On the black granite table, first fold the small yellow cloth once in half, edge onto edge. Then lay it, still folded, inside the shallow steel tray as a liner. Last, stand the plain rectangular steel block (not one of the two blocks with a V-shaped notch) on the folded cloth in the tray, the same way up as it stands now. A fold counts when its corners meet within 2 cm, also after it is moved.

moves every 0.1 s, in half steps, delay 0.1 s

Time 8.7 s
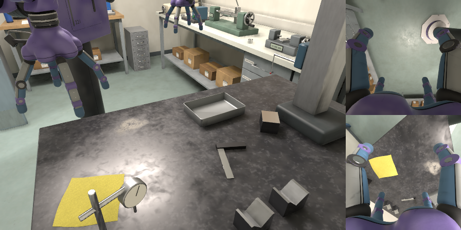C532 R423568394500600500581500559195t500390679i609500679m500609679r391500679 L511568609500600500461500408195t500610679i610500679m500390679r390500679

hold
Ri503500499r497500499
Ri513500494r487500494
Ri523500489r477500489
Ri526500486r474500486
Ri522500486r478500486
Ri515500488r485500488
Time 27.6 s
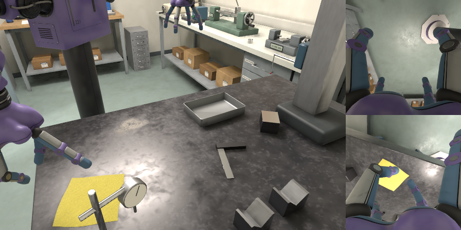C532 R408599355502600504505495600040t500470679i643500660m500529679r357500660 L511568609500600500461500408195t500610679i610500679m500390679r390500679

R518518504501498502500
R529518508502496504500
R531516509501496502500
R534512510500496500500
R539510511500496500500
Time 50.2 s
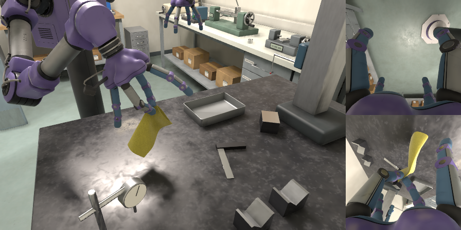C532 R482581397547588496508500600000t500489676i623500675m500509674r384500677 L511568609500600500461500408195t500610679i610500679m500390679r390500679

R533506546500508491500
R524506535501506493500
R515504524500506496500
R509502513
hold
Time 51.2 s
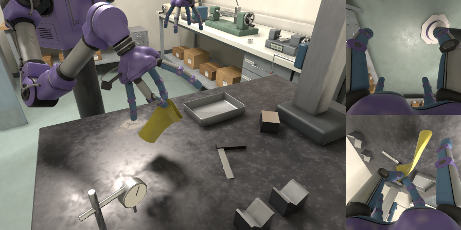C532 R489583407552585492515500599000t500489676i623500675m500509674r384500677 L511568609500600500461500408195t500610679i610500679m500390679r390500679

hold
hold
hold
hold
hold
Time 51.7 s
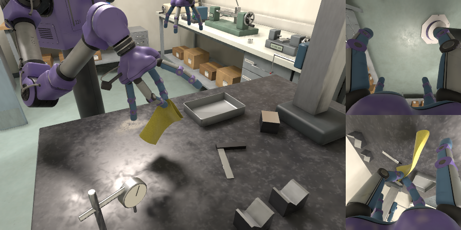C532 R489583407552585492515500599000t500489676i623500675m500509674r384500677 L511568609500600500461500408195t500610679i610500679m500390679r390500679

hold
hold
hold
hold
hold
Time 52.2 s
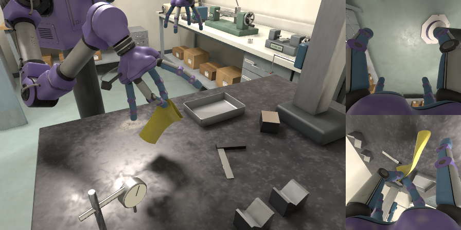C532 R489583407552585492515500599000t500489676i623500675m500509674r384500677 L511568609500600500461500408195t500610679i610500679m500390679r390500679

hold
hold
hold
hold
hold
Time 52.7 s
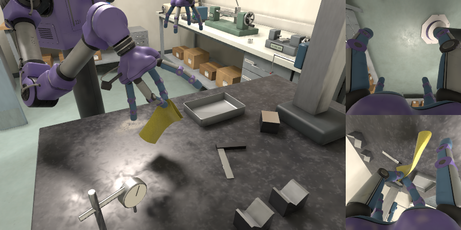C532 R489583407552585492515500599000t500489676i623500675m500509674r384500677 L511568609500600500461500408195t500610679i610500679m500390679r390500679

hold
hold
hold
hold
R498518496
R495536491503500501500
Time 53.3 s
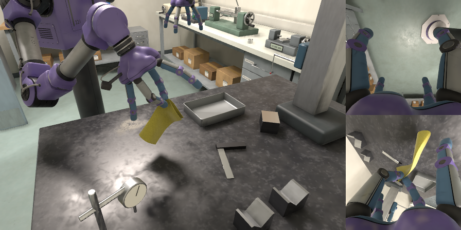C532 R489583407552585492515500599000t500489676i623500675m500509674r384500677 L511568609500600500461500408195t500610679i610500679m500390679r390500679

R483542475509500500500
R470534459514500497500
R457528443518500495500
R451526435519500497500
R447524428514500497500
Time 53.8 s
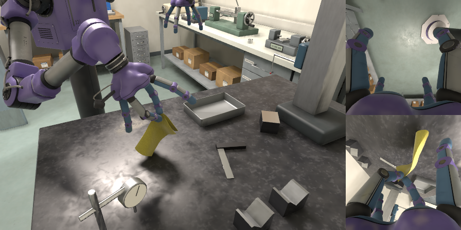C532 R483592399553585500515491598000t500489676i623500675m500509674r384500677 L511568609500600500461500408195t500610679i610500679m500390679r390500679

R447522426510502497500
R447522428508508498500
R450520429506516499500
R454518436504522503500
R461516446505526504500
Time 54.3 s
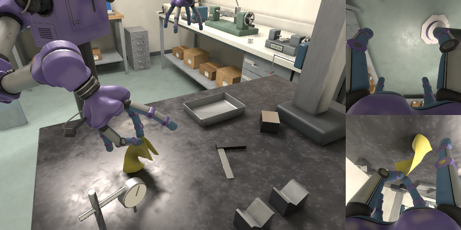C532 R470598380554584505521481596000t500489676i623500675m500509674r384500677 L511568609500600500461500408195t500610679i610500679m500390679r390500679

R471514456503528505500
R476512465502530508500
R478510471503530510500
R481510472505530509500
R483510475506530508500
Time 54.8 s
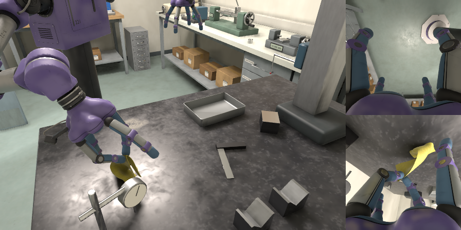C532 R461602368549587494546480586000t500489676i623500675m500509674r384500677 L511568609500600500461500408195t500610679i610500679m500390679r390500679

R484508481506528508500
R486506487507528505500t500507496
R487508488509530504500
R488508490509530504500
R490506489509528504500
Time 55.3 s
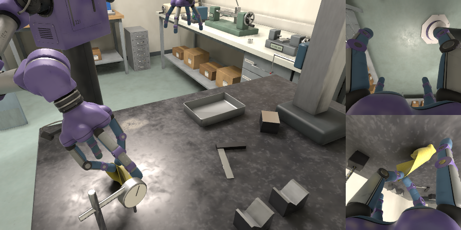C532 R457604362542590488569477569000t500489676i623500675m500509674r384500677 L511568609500600500461500408195t500610679i610500679m500390679r390500679

R490506489509528504500
R488506490509528504500
R488506490510528506500
R488508490509528504500
R487510493508528503500
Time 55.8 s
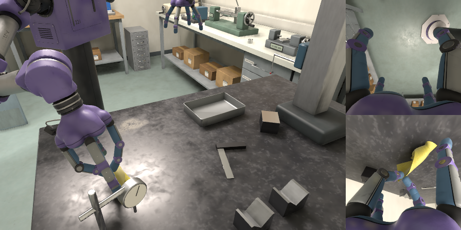C532 R453606359534593486585475546000t500489676i623500675m501509674r384500677 L511568609500600500461500408195t500610679i610500679m500390679r390500679

R485510497510530502500
R483510497510530502500
R483512497509528500500
R482512500509528500500
R480512501509528500500m499491495
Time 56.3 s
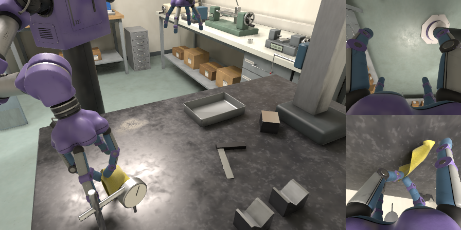C532 R449609358529595486595473518000t500489676i623500675m501509674r384500677 L511568609500600500461500408195t500610679i610500679m500390679r390500679

R481512498511528499500
R481512498511530499500
R482512500511530499500
R480512501509528500500
R476514501508528503500
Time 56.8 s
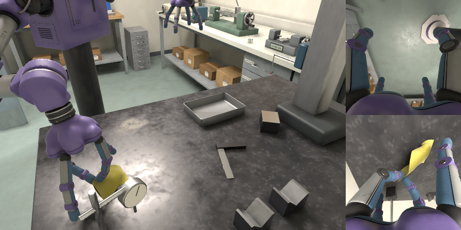C532 R444612358526596487595472489000t500489676i623500675m501508674r384500677 L511568609500600500461500408195t500610679i610500679m500390679r390500679

R475518504509528504500
R475520504509530504500
R473520505509530504500
R473518505509526504500
R475518504509524504500
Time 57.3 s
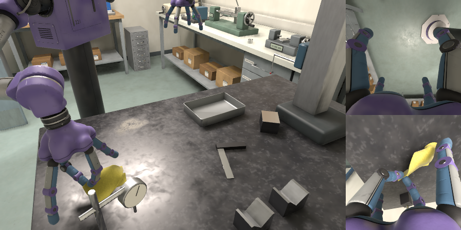C532 R437617359520597488589477461000t500488676i623500675m501508674r384500677 L511568609500600500461500408195t500610679i610500679m500390679r390500679

R475518504508520507500
R476518506507516510500
R480516506507514510500
R485514506506510508500
R488510504504506507500
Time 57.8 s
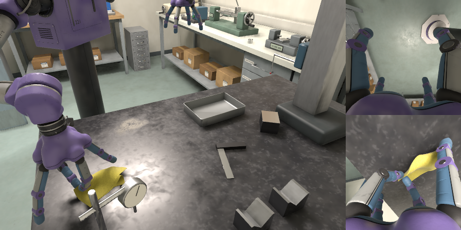C532 R430622360512599492582486444000t500488676i623500675m501508674r384500677 L511568609500600500461500408195t500610679i610500679m500390679r390500679

R492506502502504504500
R496504500501504502500
hold
hold
hold
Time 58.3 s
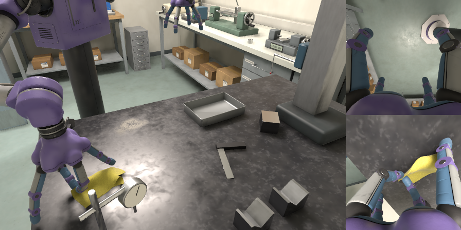C532 R428623361508599494579490440000t500488676i623500675m501508674r384500677 L511568609500600500461500408195t500610679i610500679m500390679r390500679

R503496501500496500500
R504490503498492501500
R506484504495486503500
R509482504492484502500
R512478505492480502500
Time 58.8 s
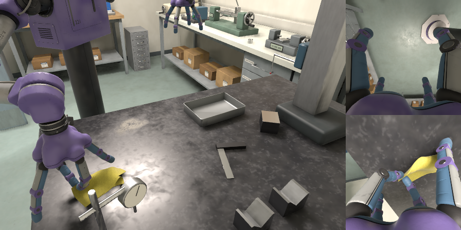C532 R429621361507599492584489447000t500488676i623500675m501508674r384500677 L511568609500600500461500408195t500610679i610500679m500390679r390500679

R513472507492476502500
R515466508490470503500
R516462510487466505500
R518462509486466503500
R518462509487466502500
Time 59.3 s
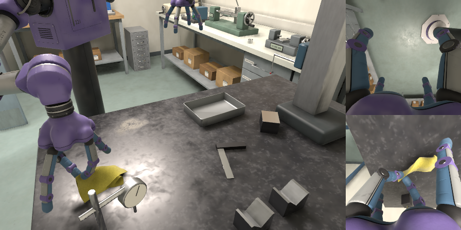C532 R433612363508598484595487472000t500488676i623500675m501508674r384500677 L511568609500600500461500408195t500610679i610500679m500390679r390500679

R518462509488466504500
R518462509487466505500
R518462509486466503500
R519458511487466502500
R525446519491466500500
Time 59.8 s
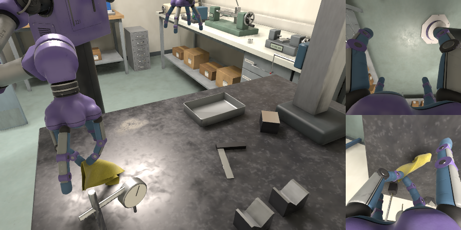C532 R438602365512596475599489505000t500488676i623500675m501508674r384500677 L511568609500600500461500408195t500610679i610500679m500390679r390500679

R534434523494464501500
R541422528496464500500
R549420534496464497500
R550428537498464496500
R551444539498464496500
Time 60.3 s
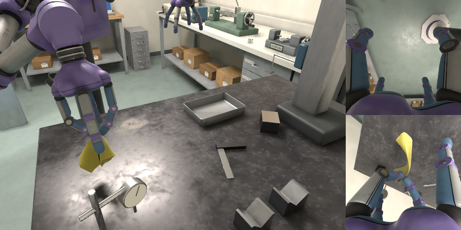C532 R449582373522594476591489539000t500488676i623500675m500508674r384500677 L511568609500600500461500408195t500610679i610500679m500390679r390500679

R552470536496464497500
R550490537494464496500
R550500540494464496500
R550500540495464496500
R550500542495464494500
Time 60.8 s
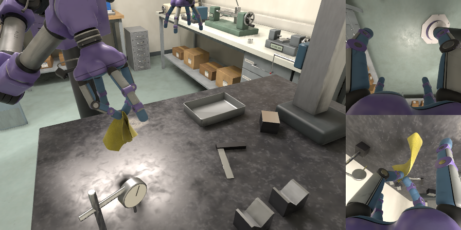C532 R463576384532593481573489568000t500488676i623500675m500508674r384500677 L511568609500600500461500408195t500610679i610500679m500390679r390500679

R548502541492464493500
R549502542490464494500
R549502542490466494500
R549504542490466494500
R544506543489466492500
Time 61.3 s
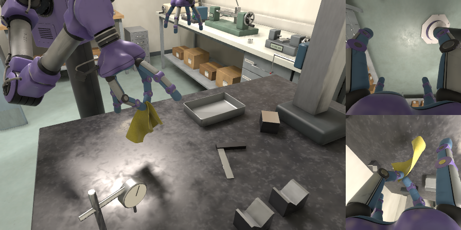C532 R477577395542590487545492589000t500489676i623500675m500508674r384500677 L511568609500600500461500408195t500610679i610500679m500390679r390500679

R540508538489470492500
R535510534492474493500
R530508527493478495500
R523506524494482496500
R516504519496486497500
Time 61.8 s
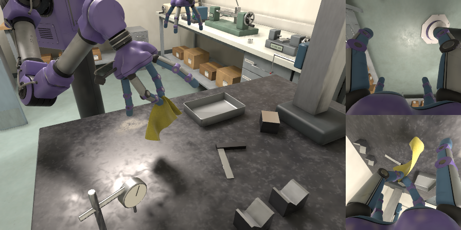C532 R487579405550586491521498598000t500489676i623500675m500508674r384500677 L511568609500600500461500408195t500610679i610500679m500390679r390500679

R513504512496490497500
hold
hold
R500500500
hold
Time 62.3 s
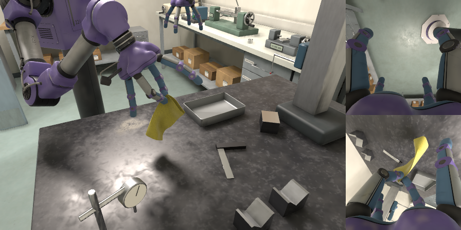C532 R489579407552585492515500599000t500489676i623500675m500508674r384500677 L511568609500600500461500408195t500610679i610500679m500390679r390500679

hold
hold
hold
hold
hold
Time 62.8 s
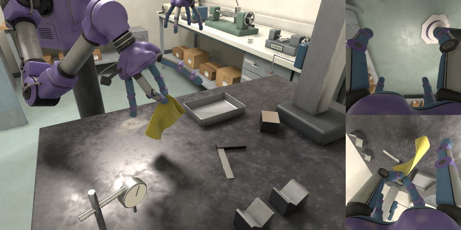C532 R489579407552585492515500599000t500489676i623500675m500508674r384500677 L511568609500600500461500408195t500610679i610500679m500390679r390500679

hold
hold
hold
R500502500500506500500
R498504501502514499500
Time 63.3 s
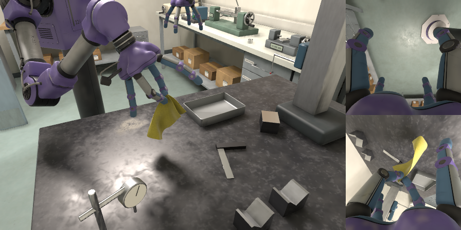C532 R489579407552585492516500599000t500489676i623500675m500508674r384500677 L511568609500600500461500408195t500610679i610500679m500390679r390500679

R498504501502520499500
R500506500502524499500
R500506500502528499500
R497508499501530497500
R497508499501530497500
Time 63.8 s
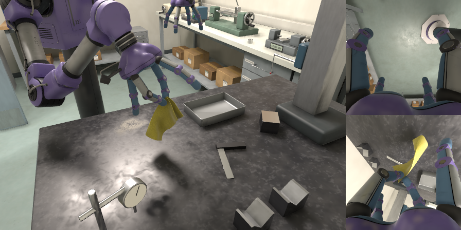C532 R489581407550585483537498593000t500488676i623500675m500508674r384500677 L511568609500600500461500408195t500610679i610500679m500390679r390500679

R500508500502530499500
R499508498500532500500
R499506498500532500500
R500506500502530499500
R500508500502530499500
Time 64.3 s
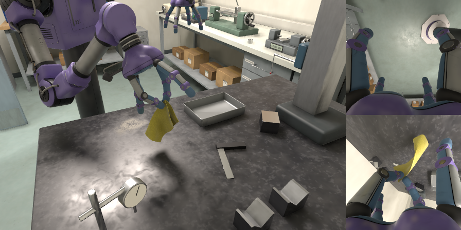C532 R488583406544585470562496579000t500488676i623500675m500508674r384500677 L511568609500600500461500408195t500610679i610500679m500390679r390500679

R499508498501532497500
R499508498501532497500
R499508498502530499500
R500506500502530499500
R500506500500532500500
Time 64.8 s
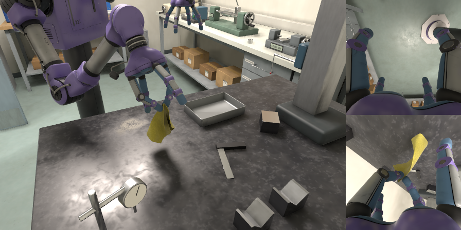C532 R487585405535585460582493558000t500488676i623500675m500508674r384500677 L511568609500600500461500408195t500610679i610500679m500390679r390500679

R499506498500532500500
R499508498502530499500
R499508498501530497500
R499508498501530497500
R499508498502530499500
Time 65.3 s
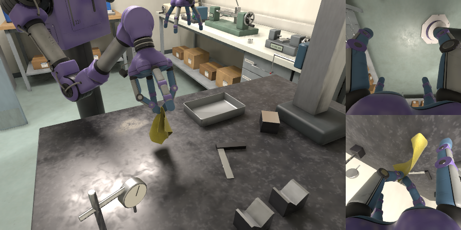C532 R487587404524585452594491531000t500488676i623500675m500508674r384500677 L511568609500600500460500408195t500610679i610500679m500390679r390500679

R491512487502528495500
R479520472502524490500
R463526449502514486500
R454528436503504483500
R446530429504500482500
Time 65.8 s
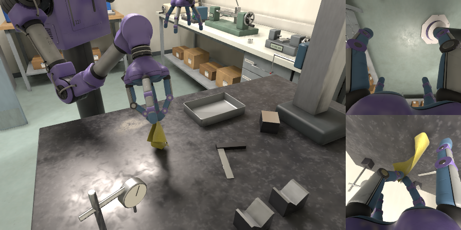C532 R481592396521584450598482511000t500488676i623500675m501508674r384500677 L511568609500600500461500408195t500610679i610500679m500390679r390500679

R446526429504498482500
R447524426504498487500
R449522427506498490500
R452522432508496494500
R457520439511496495500
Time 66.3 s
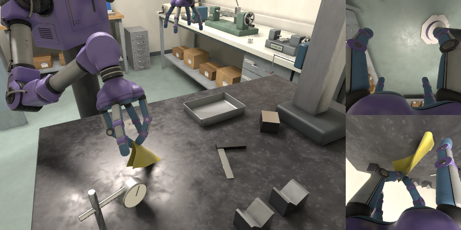C532 R468599377531583453595470511000t500488676i623500675m501508674r384500677 L511568609500600500461500408195t500610679i610500679m500390679r390500679

R464516447511496495500
R470512455512496496500
R476510467510496497500
R483508475506496499500
R491504487
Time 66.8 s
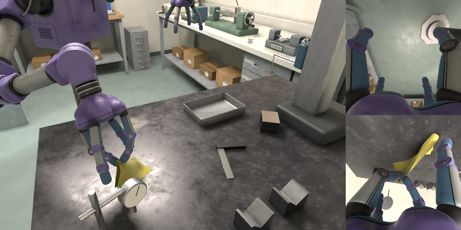C532 R460603365536586463593466511000t500488676i623500675m501508674r384500677 L511568609500600500461500408195t500610679i610500679m500390679r390500679

R497500495502500499500
hold
hold
hold
hold
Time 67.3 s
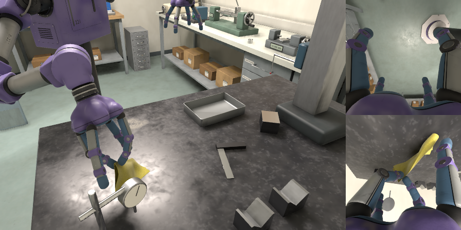C532 R459603364536586464593466511000t500488676i623500675m501508674r384500677 L511568609500600500461500408195t500610679i610500679m500390679r390500679

hold
hold
R493504495503500501500
R486508489506500499500
R477512482513500498500
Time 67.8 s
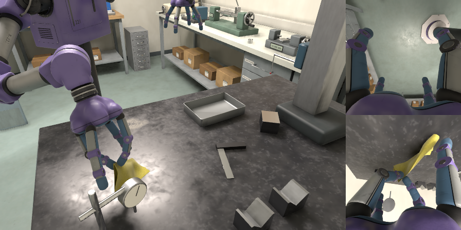C532 R458604363536587465593466511000t500488676i623500675m501508674r384500677 L511568609500600500461500408195t500610679i610500679m500390679r390500679

R473514478514500497500
R471514479514504497500
R469516482517510498500
R472516490516514501500
R473516496513516503500
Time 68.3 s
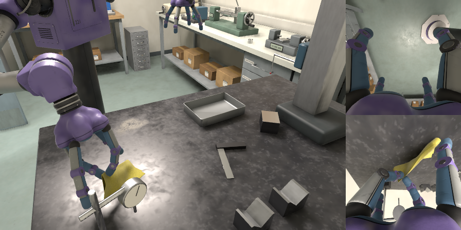C532 R451608358536590475593463501000t500488676i623500675m501508674r384500677 L511568609500600500461500408195t500610679i610500679m500390679r390500679

R475516499512518501500
R474516498512520501500
R477516498513518503500
R478516500513518503500
R479514502511518503500
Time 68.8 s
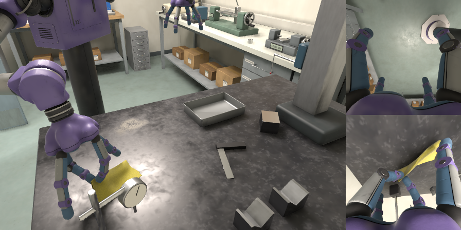C532 R444612358531593480592466481000t500488676i623500675m501508674r384500677 L511568609500600500461500408195t500610679i610500679m500390679r390500679

R477514503511518503500
R479514502512518505500
R478516500510518506500
R479516502510518506500
R479514504512518505500
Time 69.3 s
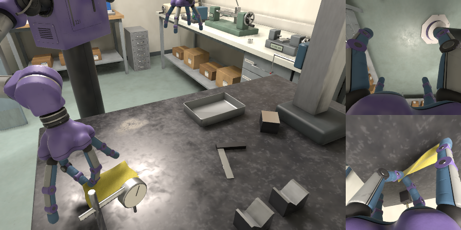C532 R437617359523596485588473460000t500488676i623500675m501508674r384500677 L511568609500600500461500408195t500610679i610500679m500390679r390500679

R478516505511518508500
R478516505512518510500
R479516504510516511500
R482514505507512510500
R484514504505510509500
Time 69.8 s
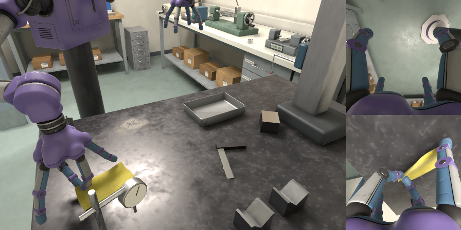C532 R432621360514599491583483446000t500488676i623500675m501508674r384500677 L511568609500600500461500408195t500610679i610500679m500390679r390500679

R486512503505508509500
R490508503504506507500
R494504501503504505500
hold
hold
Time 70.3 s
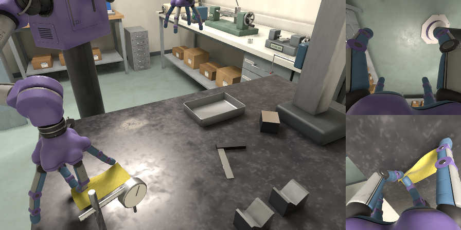C532 R428623361508599493580490441000t500488676i623500675m501508674r384500677 L511568609500600500461500408195t500610679i610500679m500390679r390500679

hold
R505492504498498501500
R513480507497498504500
R519468511495496507500
R524458512491492509500
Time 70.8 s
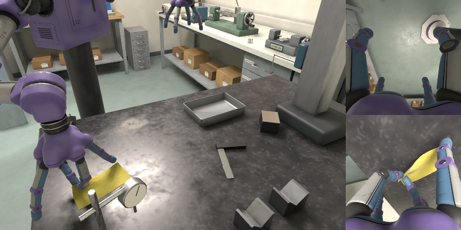C532 R430620362506600492581490442000t500488676i623500675m501508674r384500677 L511568609500600500461500408195t500610679i610500679m500390679r390500679

R530448514487488509500
R534440518483484511500
R536438522481480512500
R534440523480476513500
R532444524477474512500
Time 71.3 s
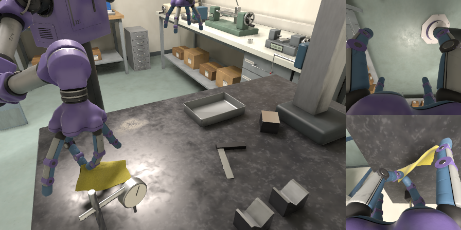C532 R438605366499598478589491456000t500488676i623500675m501508674r384500677 L511568609500600500460500408195t500610679i610500679m500390679r390500679

R533446526478474509500
R537446528479474506500
R543448532480472506500
R554448540481470503500
R562450547484470499500
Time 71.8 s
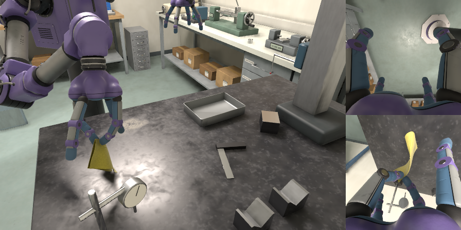C532 R449590373502591459598490482000t500488676i623500675m501508674r384500677 L511568609500600500461500408195t500610679i610500679m500390679r390500679

R569452552485470497500
R572456553487470496500
R575466558491474496500
R578478564496480497500
R581488566499484498500
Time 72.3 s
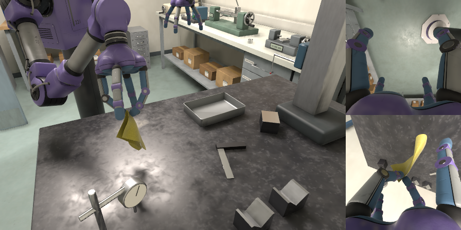C532 R468578388517586452599487510000t500488676i623500675m501508674r384500677 L511568609500600500460500408195t500610679i610500679m500390679r390500679

R581492566499486498500
R579494567500486500500
R579494567502486499500
R579494567502486499500
R578494565502486499500
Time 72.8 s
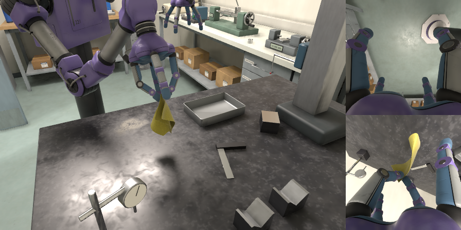C532 R490576406523586455596486523000t500488676i623500675m500508674r384500677 L511568609500600500460500408195t500610679i610500679m500390679r390500679

R579494567502486499500
R581494566503486496500
R581496566504488495500
R580498565506490495500
R580500565508492494500
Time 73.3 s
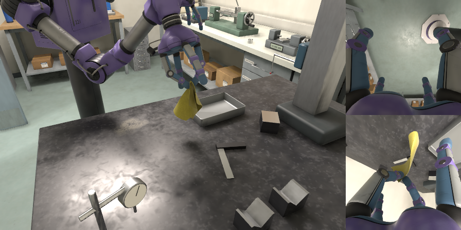C532 R512575425529587461593484534000t500488676i623500675m500508674r384500677 L511568609500600500461500408195t500610679i610500679m500390679r390500679

R580500565510492493500
R580502565512494492500
R580502565512494492500
R582502564512494492500
R581502562513494491500
